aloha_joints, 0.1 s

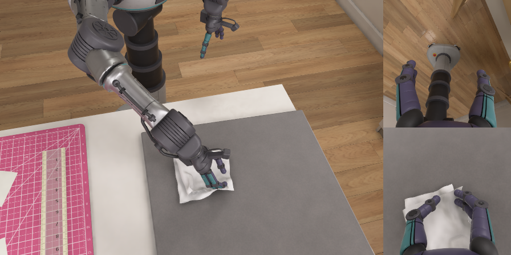R joints 108 49 40 51 -31 -41 46, 494 -370 895, 56 21 -80, 34 -94 0, 19, tips 0 -15 96, 8 15 97, -8 15 97. L joints 113 6 71 102 110 70 -1, 275 -24 902, 0 0 -100, 0 -100 0, 83, tips 0 50 96, 8 -49 97, -8 -49 97. Torso joints 275. Camera 583 -679 1510, -28 51 -82, 85 52 3
[1.964, 0.112, 1.237, 1.789, 1.912, 1.226, -0.021, 1.00, 0.000, 0.050, 0.096, 0.008, -0.049, 0.097, -0.008, -0.049, 0.097, 1.886, 0.851, 0.705, 0.897, -0.541, -0.711, 0.811, 0.23, 0.000, -0.015, 0.096, 0.008, 0.015, 0.097, -0.008, 0.015, 0.097, 0.275]

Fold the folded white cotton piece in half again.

[1.964, 0.112, 1.237, 1.789, 1.912, 1.226, -0.021, 1.00, 0.000, 0.050, 0.096, 0.008, -0.049, 0.097, -0.008, -0.049, 0.097, 1.827, 0.824, 0.742, 0.803, -0.507, -0.748, 0.765, 0.24, 0.000, -0.016, 0.096, 0.008, 0.016, 0.097, -0.008, 0.015, 0.097, 0.275]
